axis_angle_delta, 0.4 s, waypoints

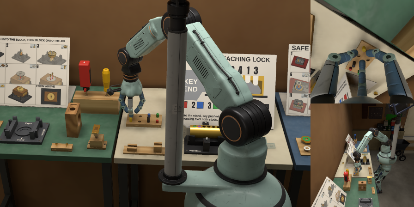R 432 392 66, 0 -1 -100, 100 1 0, 23, tips 0 -20 147, 17 10 146, -17 10 146. Base. Camera -1268 193 1163, 85 5 -53, 7 -100 1

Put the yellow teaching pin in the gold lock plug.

position: 0.2 0.5 -3.7; rotation: 0.79 -0.60 0.09 0.3; gripper: 2.4; index: 0.0 0.0 0.0; middle: 0.0 0.0 0.0
